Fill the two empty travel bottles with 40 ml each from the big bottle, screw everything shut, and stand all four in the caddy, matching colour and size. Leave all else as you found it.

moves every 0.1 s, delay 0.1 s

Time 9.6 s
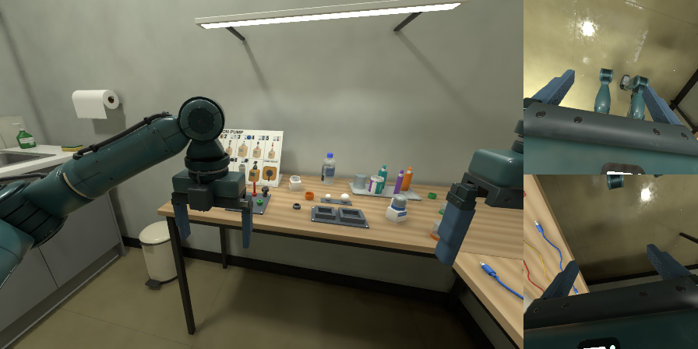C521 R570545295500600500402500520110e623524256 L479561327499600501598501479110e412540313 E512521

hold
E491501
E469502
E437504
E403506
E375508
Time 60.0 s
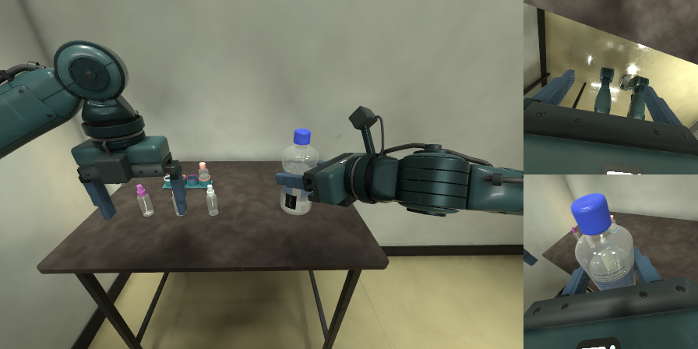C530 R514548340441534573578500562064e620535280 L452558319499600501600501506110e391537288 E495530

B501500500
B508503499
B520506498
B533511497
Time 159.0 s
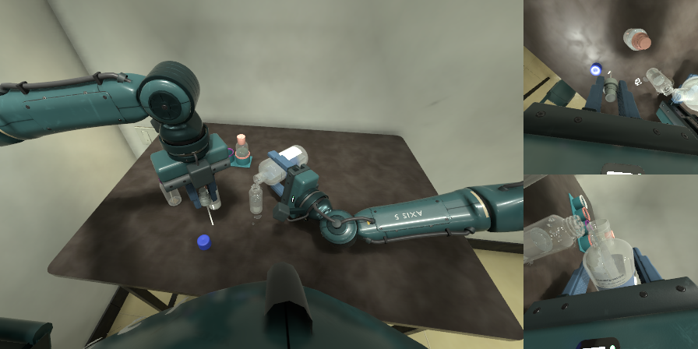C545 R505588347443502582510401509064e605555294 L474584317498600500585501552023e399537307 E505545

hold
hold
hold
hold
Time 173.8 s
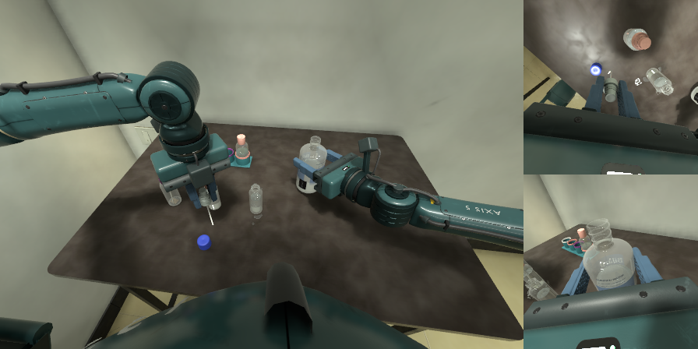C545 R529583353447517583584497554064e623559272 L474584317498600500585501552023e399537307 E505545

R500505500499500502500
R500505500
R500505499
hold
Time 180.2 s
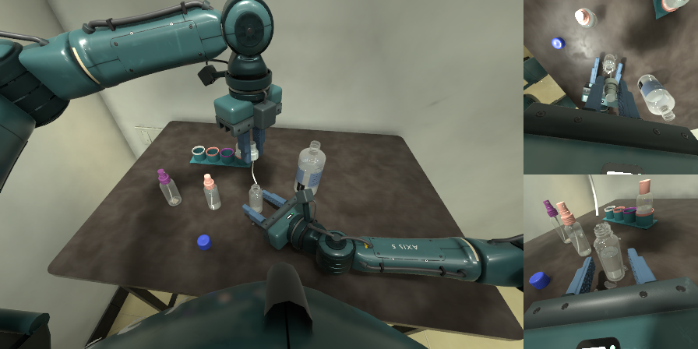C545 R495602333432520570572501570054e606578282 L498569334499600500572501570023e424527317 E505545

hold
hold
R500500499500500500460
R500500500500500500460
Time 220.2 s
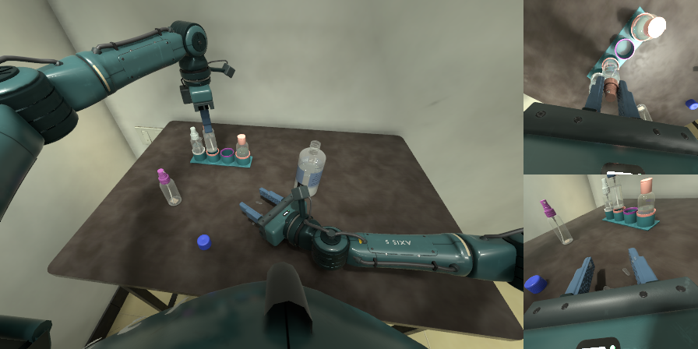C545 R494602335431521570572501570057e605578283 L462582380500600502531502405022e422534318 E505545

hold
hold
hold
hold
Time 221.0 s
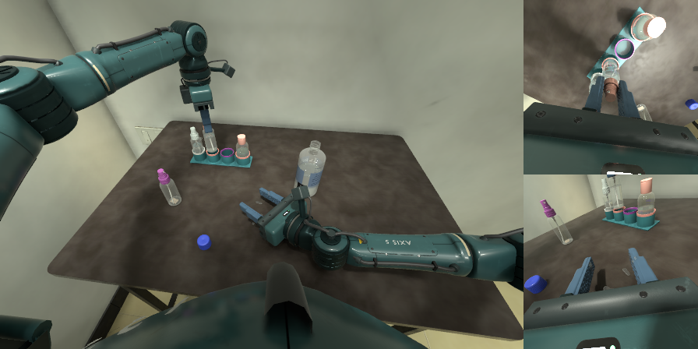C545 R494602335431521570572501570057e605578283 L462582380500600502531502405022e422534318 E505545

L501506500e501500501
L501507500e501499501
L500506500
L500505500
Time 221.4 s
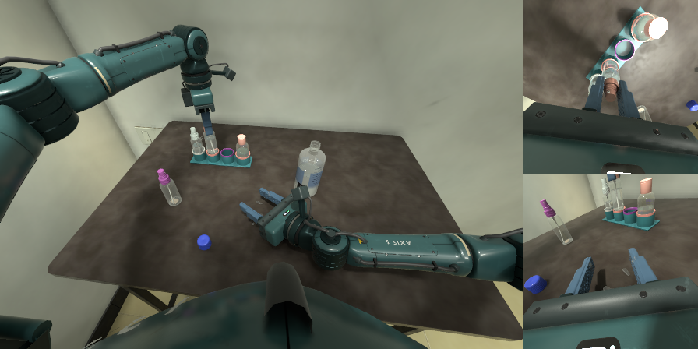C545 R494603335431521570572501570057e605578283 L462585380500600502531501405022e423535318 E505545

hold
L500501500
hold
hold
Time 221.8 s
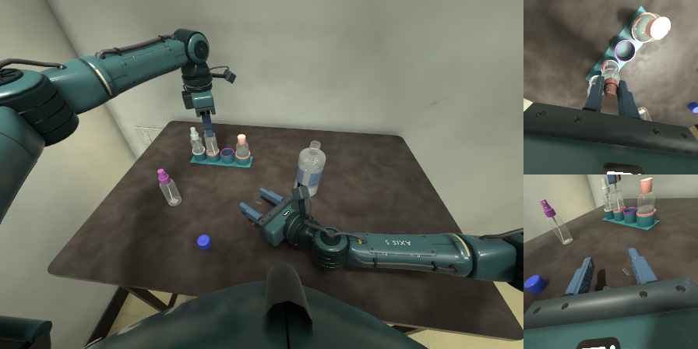C545 R494603335431521570572501570057e605578283 L462586380500600502531502405022e422535318 E505545

L500502500
L500505499
L500508500
L499509500
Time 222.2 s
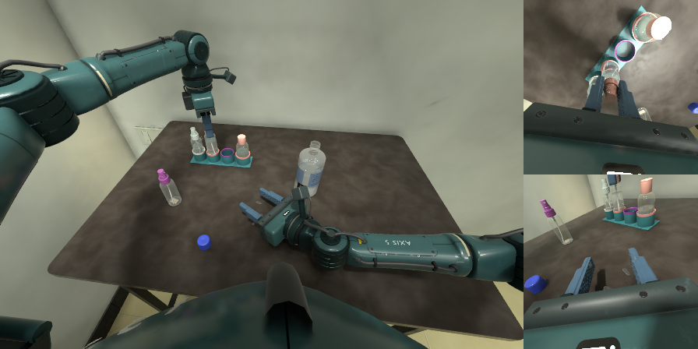C545 R494603335431521570572501570057e605578283 L462587380500600502531502405022e422536318 E505545

L500509500
L500508500
L501507500
L501505500
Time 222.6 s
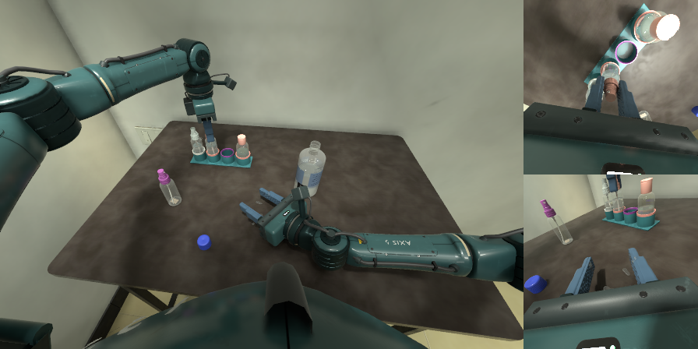C545 R494603335431521570572501570057e605578283 L462591380500600502531502405022e422537318 E505545

hold
hold
L500501500499500500516
hold
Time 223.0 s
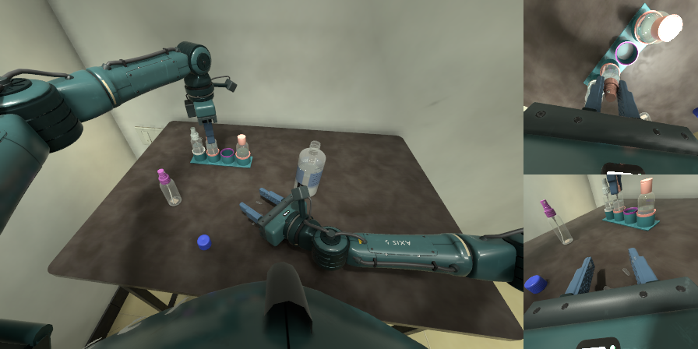C545 R494603335431521570572501570057e605578283 L463592380500600502531502405022e422538318 E505545

L500501500
hold
hold
hold
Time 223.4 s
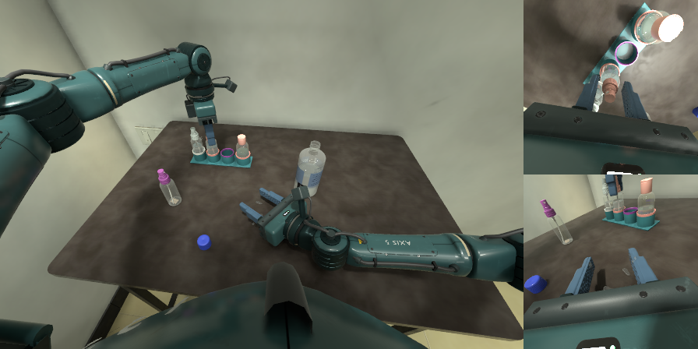C545 R494603335431521570572501570057e605578283 L463592380500600501531501405038e423538318 E505545

hold
hold
L500495499
L500489499
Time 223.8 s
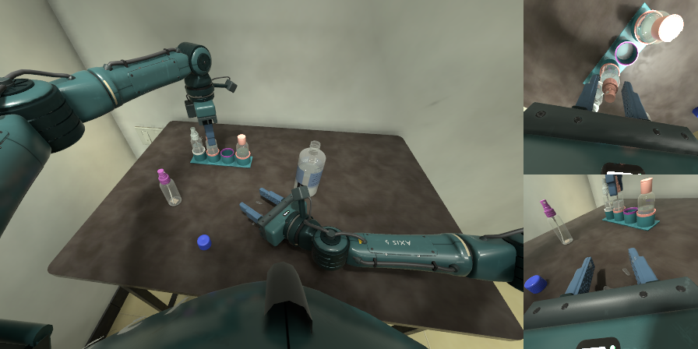C545 R494603335431521570572501570057e605578283 L463592380500600501531501405038e423538318 E505545

L499485499
L498484500
L498483498
L497481496
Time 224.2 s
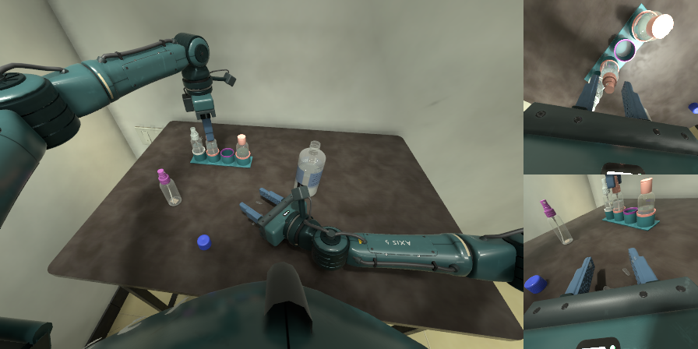C545 R494603335431521570572501570057e605578283 L462587379500600501531501405038e422536318 E505545

L495480492
L493479488500503500500
L492481484500515500500e482490492
L491482481500527500500e479491490
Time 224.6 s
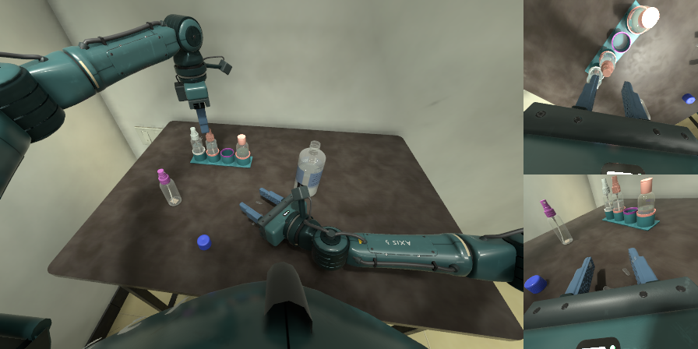C545 R494603335431521570571501570057e605578283 L460578376500600501530501405038e418533316 E505545

L490486478500535500500e477494489
L489490476500537500500e476498488
L487493474500537500500e475498486
L487495473499537500500
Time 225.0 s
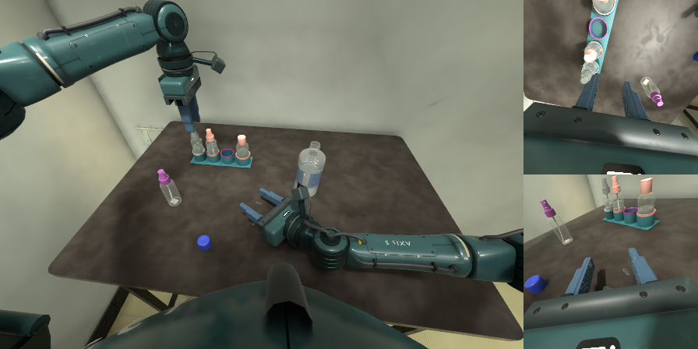C545 R494603335431521570571501570057e605578283 L456573368501600502485502401038e409530312 E505545

L487499472499538500500
L488502473499537500500
L488505474500536500500
L488506475500535500500
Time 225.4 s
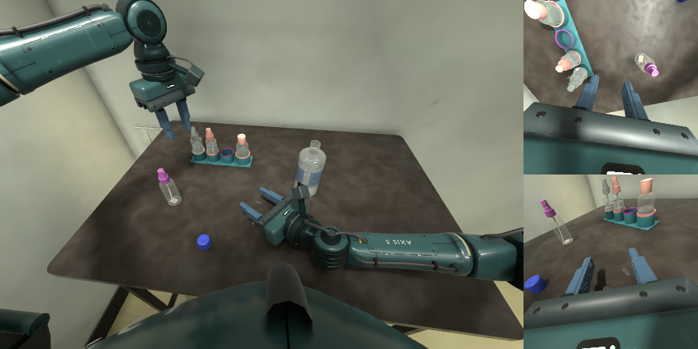C545 R494602335431521570571501570057e605578283 L450571357501600501436501423038e399531305 E505545

L489508476499534500500e482503485
L491508478499532500500
L493509480500529500500
L493510481500527500500
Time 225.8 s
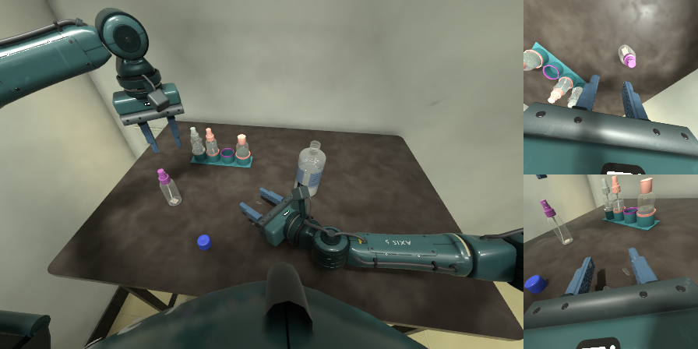C545 R494603335431521570572501570057e605578283 L446574348501600500407501463038e391533299 E505545

L494510484500524500500
L495510487500521500500
L496509490499518500500
L496508493499515500500
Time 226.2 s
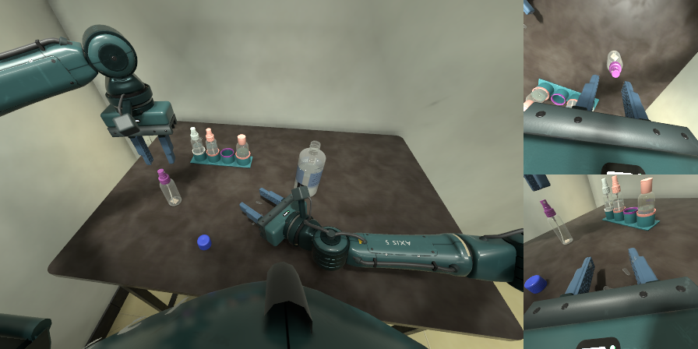C545 R494603335431521570571501570057e605578283 L443579341501600500400501497038e386536294 E505545

L498505496500509500500
hold
hold
L500500500
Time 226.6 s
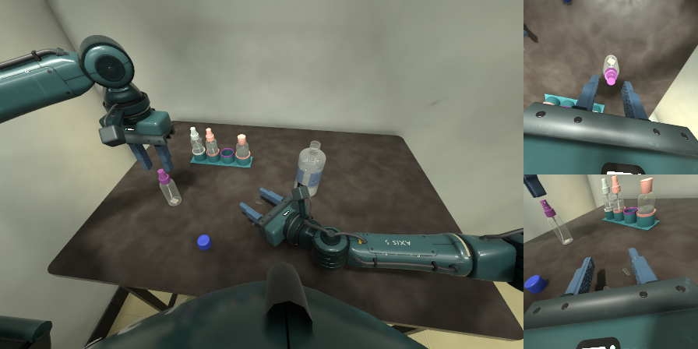C545 R494603335431521570572501570057e605578283 L443581339501600499401501512038e384537293 E505545

L500501500
L500504500
L500508500
L500512500
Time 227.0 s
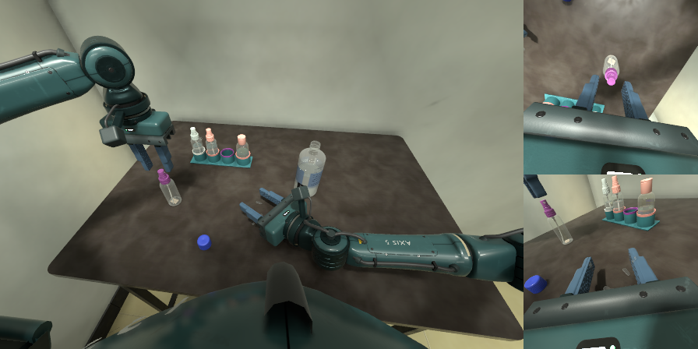C545 R494603335431521570572501570057e605578283 L443581339501600499401501512038e384537293 E505545

L499515500
L499516500
L500516500
L500513499e500500499
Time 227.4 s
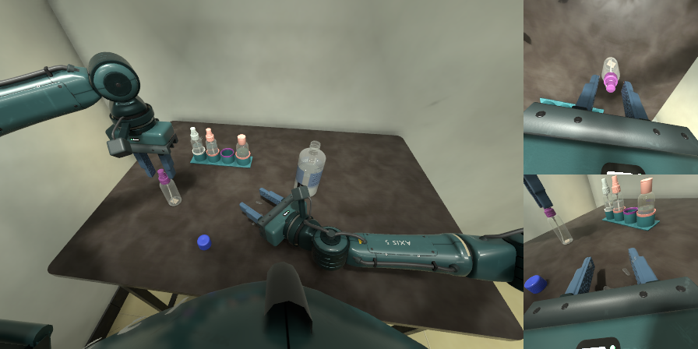C545 R494603335431521570572501570057e605578283 L442587339501600499401501512038e384539292 E505545

L500510499
L500505500
hold
hold
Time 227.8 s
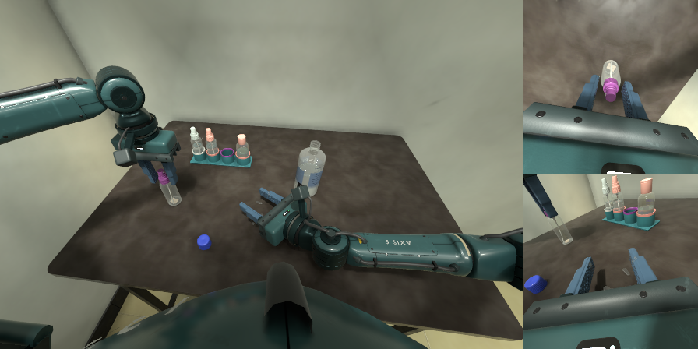C545 R494602335431521570572501570057e605578283 L442591339501600499401501512038e384539292 E505545

L500500500500500500462
hold
hold
hold
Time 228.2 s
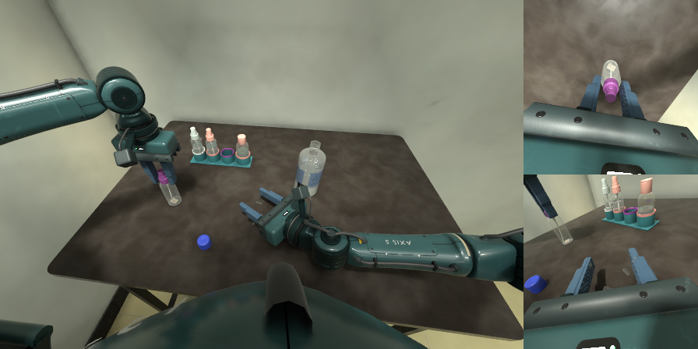C545 R494602335431521570572501570057e605578283 L442592339501600499401501512027e384539292 E505545

hold
hold
hold
hold
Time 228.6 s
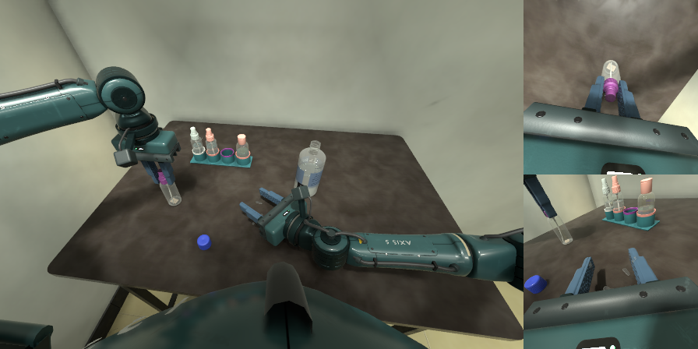C545 R494602335431521570572501570057e605578283 L442592339501600499401501512023e384539292 E505545

L502496502
L504493503
L507491506500503500500
L510493507500506500500
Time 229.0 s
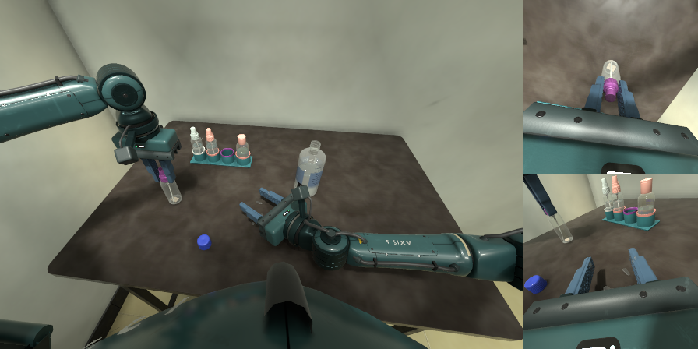C545 R494602335431521570572501570057e605578283 L443590340501600499401501512023e384539293 E505545

L514495508500508500500
L518496509500510500500
L521497510500512500500
L522498510500513500500
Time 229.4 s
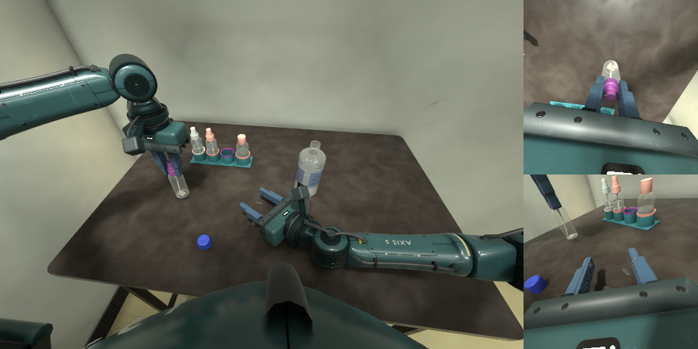C545 R494602335432521570572501570057e605578283 L449588343501600499403501523023e389538298 E505545

L524499509500513500500
L527500508500514500500
L530502506501515500500
L532503504501515500500
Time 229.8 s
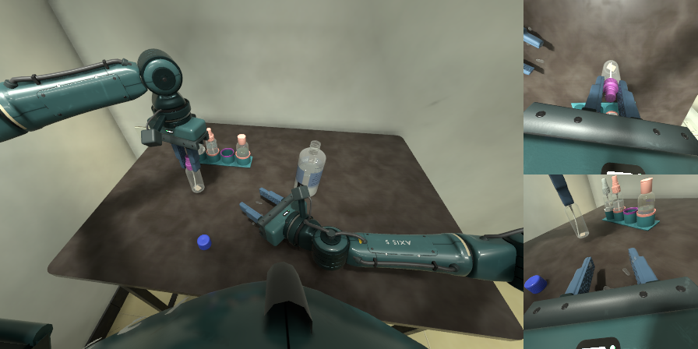C545 R494602335432521570572501570057e605578283 L459587347501600498409501541023e397538305 E505545

L532504501500515500500
L532504499500516499500e522497513
L531504495500516499500e520497511
L530502492500515500500e519501510
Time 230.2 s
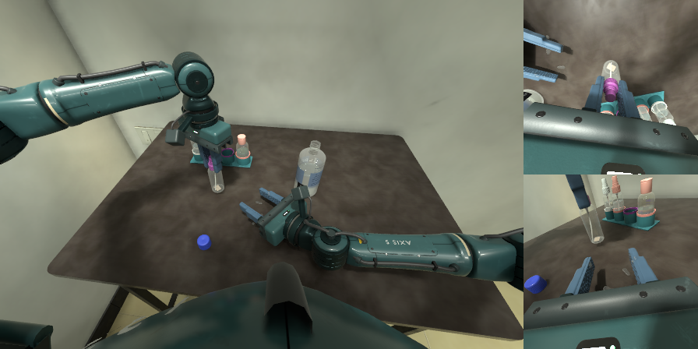C545 R494602335431521570572501570057e605578283 L473589348500600499420501560023e407538312 E505545

L528503489500514500500e519501509
L526503488500514500500e518500508
L523502487500514500500
L521500487500513499500
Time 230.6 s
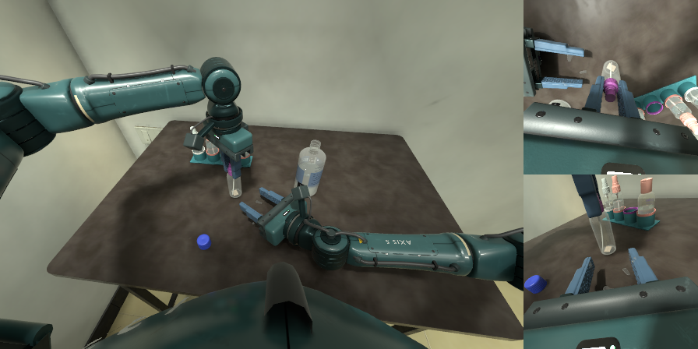C545 R494602335431521570572501570057e605578283 L485590344500600499435501576023e415538315 E505545

L518501486500512499500
L516501486500510500500
L514501487500506500500
L512502488
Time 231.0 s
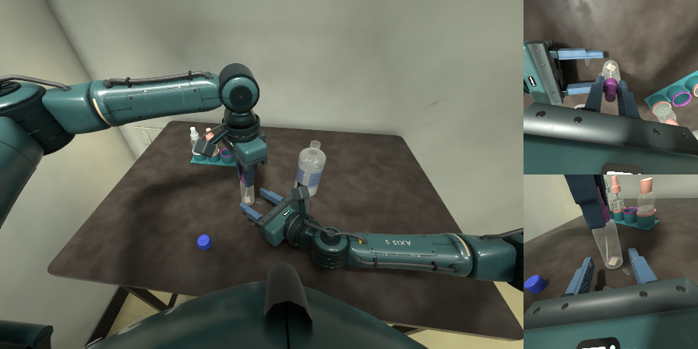C545 R494603335431521570572501570057e605578283 L493590338500600499449501586023e420539317 E505545

L510501490
L508501492
L505502495
L502503497
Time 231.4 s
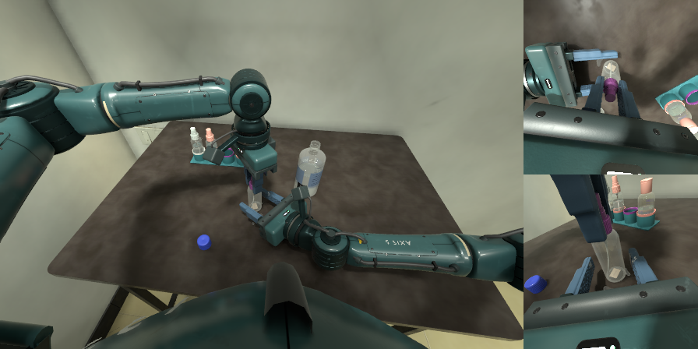C545 R494602335431521570572501570057e605578283 L498591334500600499451501587023e423539318 E505545

hold
L500501500
hold
hold
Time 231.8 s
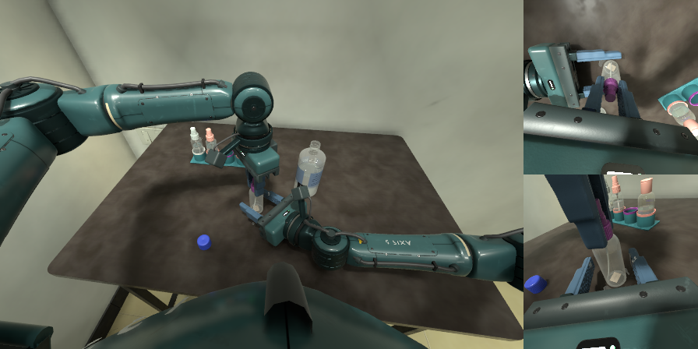C545 R494602335431521570572501570057e605578283 L498592333500600499451501587023e424540318 E505545

hold
L500501500
L499502500
L499502499
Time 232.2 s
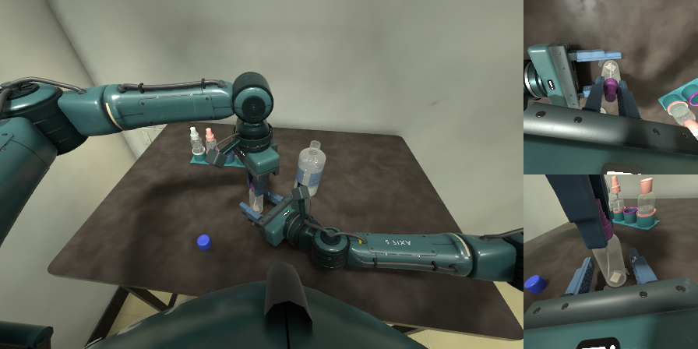C545 R494602335431521570572501570057e605578283 L498592333500600499451501587023e424540318 E505545

L499503499
hold
hold
R500500501500500500460
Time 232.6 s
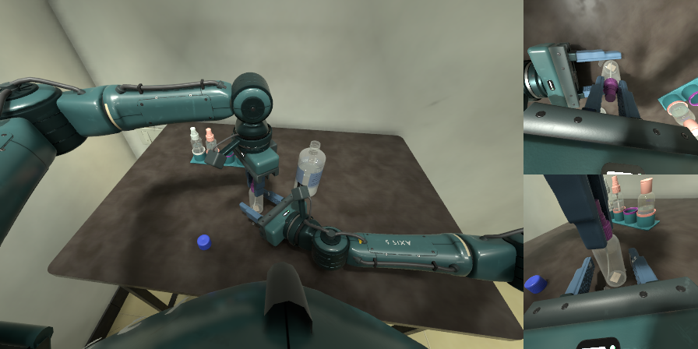C545 R494602335431521570572501570057e605578283 L498592333501600499451501587023e423540318 E505545

R500500501500500500460
R500499500500500500460
R500500500500500500460
R499500500500500500466
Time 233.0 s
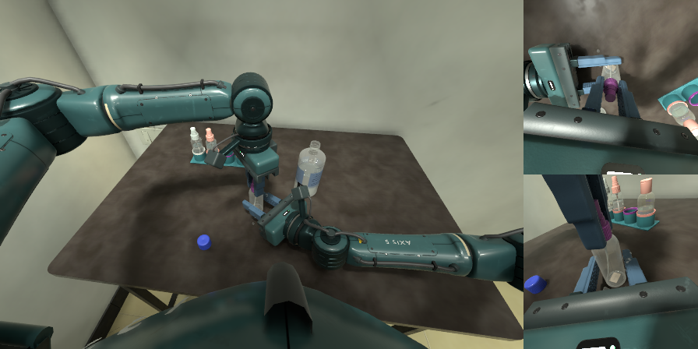C545 R494602335432521570572501570034e605578283 L498592333501600499451501587023e423540318 E505545

hold
hold
hold
L499503500499481501500
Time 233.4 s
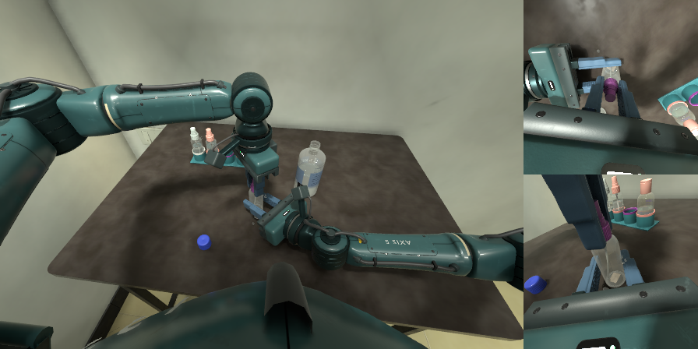C545 R494602335432521570572501570033e605578283 L498592333501600499451501587023e423540318 E505545

L499503500499461501500
R500500500 L500503500500451500500e500500500
L499503500500451500500
L499503500500451501500
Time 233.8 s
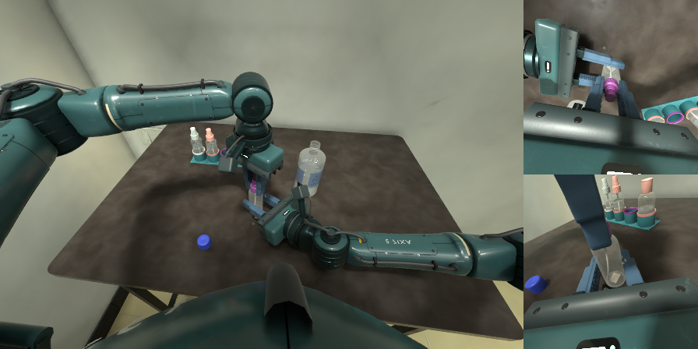C545 R494602335431521570571501570033e605578283 L497592333501600499419502559023e423540318 E505545

L499503500499451501500e500500500
L499503500499450501500
L499503500500450501500
L499503500500451501500e500500500
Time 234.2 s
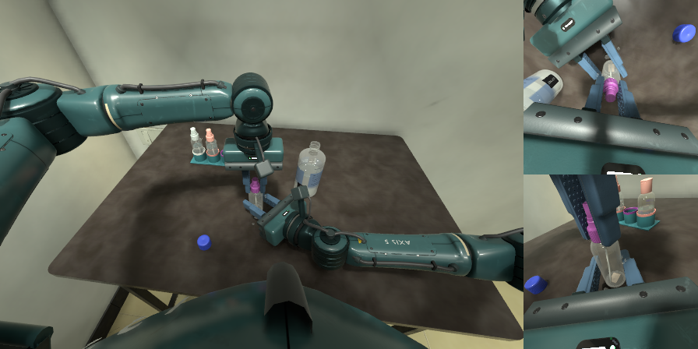C545 R494603335432521570572501570033e605578283 L497592332502600499400502493023e423540318 E505545

L499503500499451500500
L499503500499451500500
L498502500499451501500e501497500
L498502499499451501500
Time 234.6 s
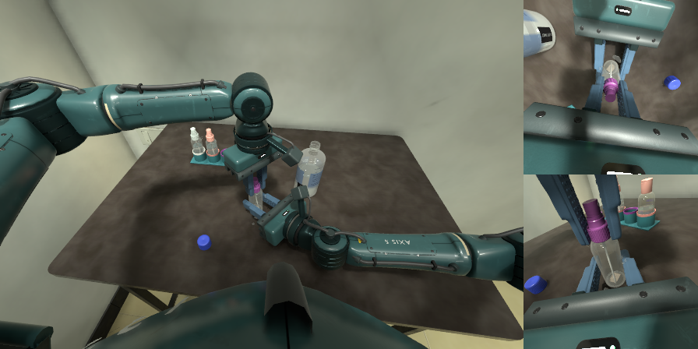C545 R494603335432521570572501570033e605578283 L496592332502600501428502431023e423540318 E505545

L498502499499450501500
L499502499499450500500
L499502500499451500500
L499502500499451500500e500499500
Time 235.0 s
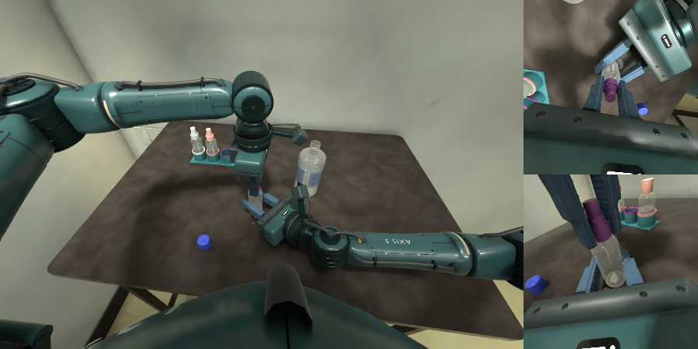C545 R494602335431521570571501570033e605578283 L497591331502600502490502401023e423538318 E505545

L499502499499451500500
L499502499499451500500
L499503499499451500500
L499503499499451500500e501497500
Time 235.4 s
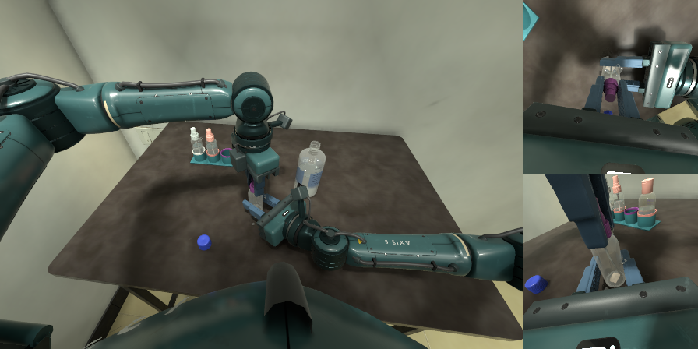C545 R494603334431521570571500570033e605578283 L497591330500600503556502417023e423538318 E505545

L499503499499451500500
L499503499499451500500
L499503498499451500500
L500503498499451500500
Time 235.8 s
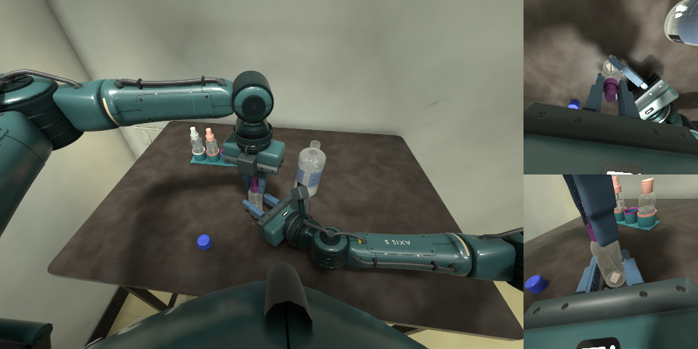C545 R494602335431521570571501570033e605578283 L498591331499600502596501472023e424537318 E505545

L500503498499451500500
L500503498499451500500e500499500
L500502499499454500500
L500503499499470500500
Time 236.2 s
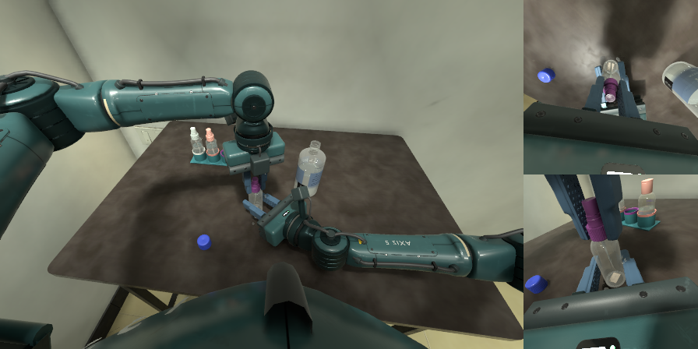C545 R494602334431520570571501570033e605578283 L499591331498600501591501541023e424537318 E505545

hold
hold
hold
L500502499500499500515
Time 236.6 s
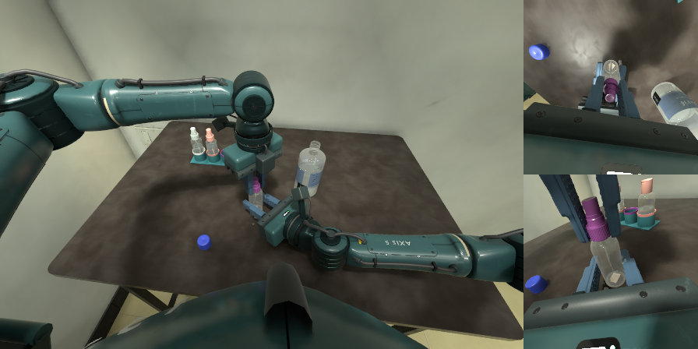C545 R494602335431520570571501570033e605578283 L499591332498600500578501563023e424537319 E505545

L500501499500499500511
hold
hold
L500499500
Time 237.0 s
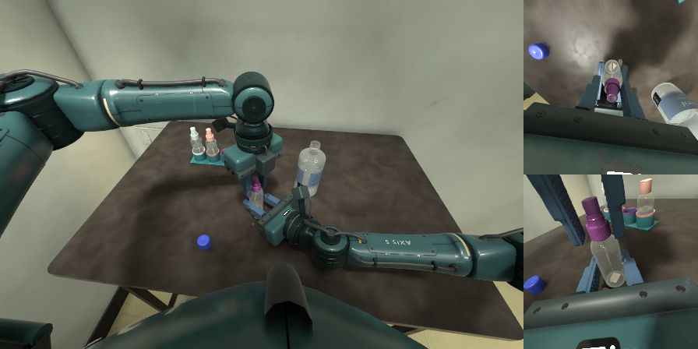C545 R494602335432521570572501570033e605578283 L499591331498600500577501564034e424537318 E505545

hold
hold
hold
hold
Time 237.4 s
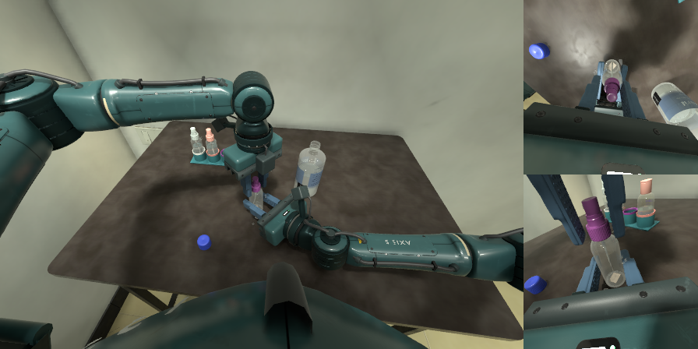C545 R494602335432521570572501570033e605578283 L499591331498600500577501564034e424537318 E505545

L500500500500504500500
L500500500500523500500
L500500500500543500500e500500500
L500500500500554500500
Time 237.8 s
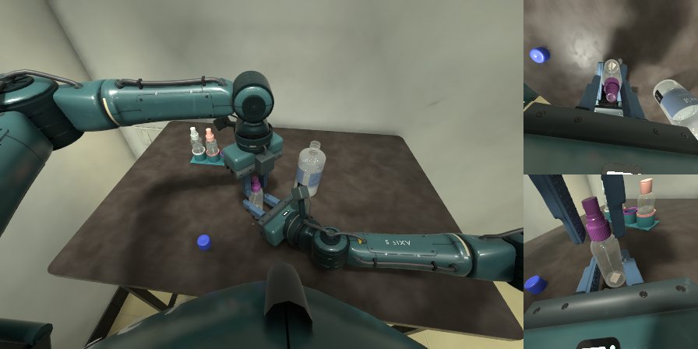C545 R494602335432521570572501570033e605578283 L499591331498600500585501553034e424537318 E505545

L500500500500556500500
L500501500499557500500
L500501500500557500500e501498500
L500500500500556500500
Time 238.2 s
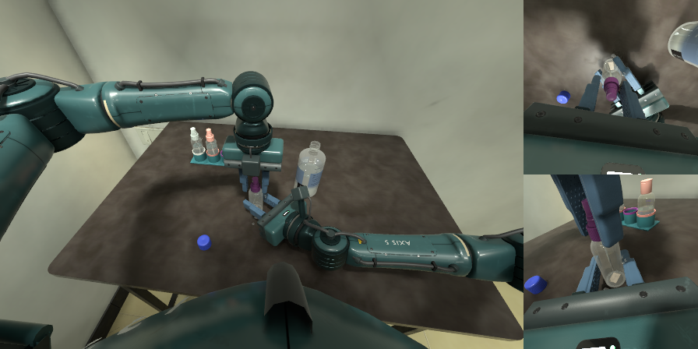C545 R494603335432521570572501570033e605578283 L498591330499600501597501477034e423539318 E505545

L500499500500556500500
L500500500500556500500
L500500500500557500500
L500500500500557500500e500500500
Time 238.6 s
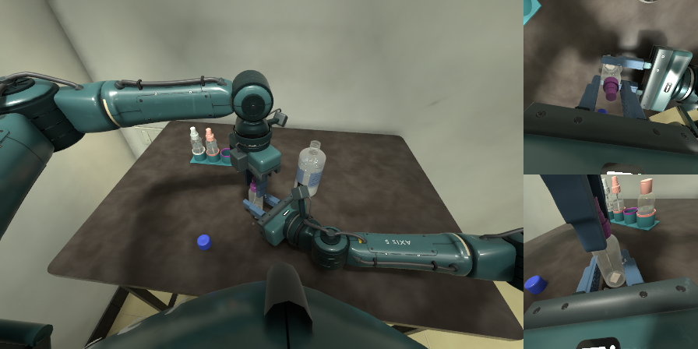C545 R494602335432521570572501570033e605578283 L497591330500600501550501414034e423538318 E505545

L500500500500556500500
L500500500500556500500
L500500499500557500500
L500499500501557500500e500499500
